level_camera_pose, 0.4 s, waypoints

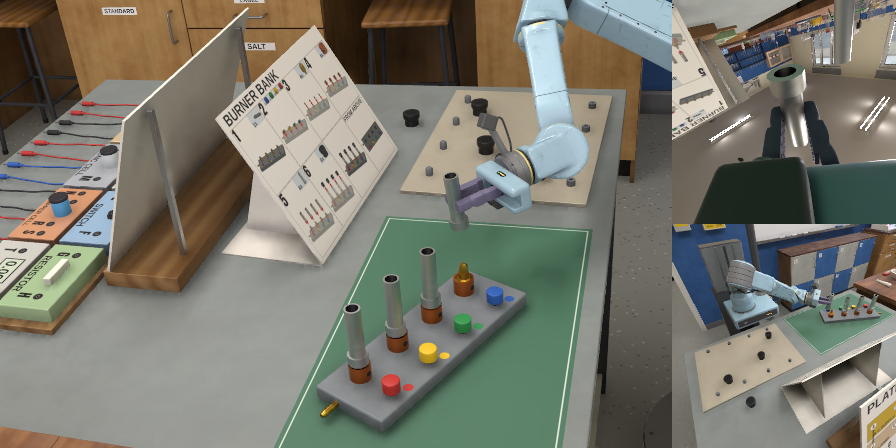R 102 709 1211, -90 11 -41, 41 -3 -91, 20. Base. Camera 860, -6 52 85, 99 11 0
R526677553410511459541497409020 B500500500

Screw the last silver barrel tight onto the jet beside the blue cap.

R526681542410501455545501410012
